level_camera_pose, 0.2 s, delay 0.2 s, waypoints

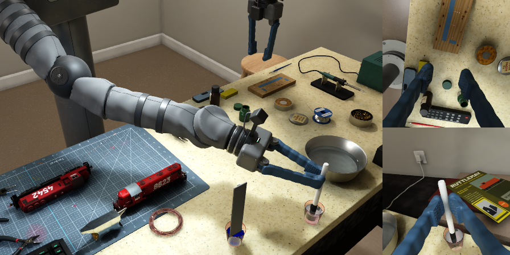R 260 525 558, 89 21 -41, -42 0 -91, 8. L 218 492 1091, 0 100 0, 66 0 -75, 43. Camera 648, 0 58 81, 100 0 0
R565631390589521459458500409008 L554623523500600500566500425043

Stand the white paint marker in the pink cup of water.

R565631390589522459458500409032 L555623523500600500566500425043
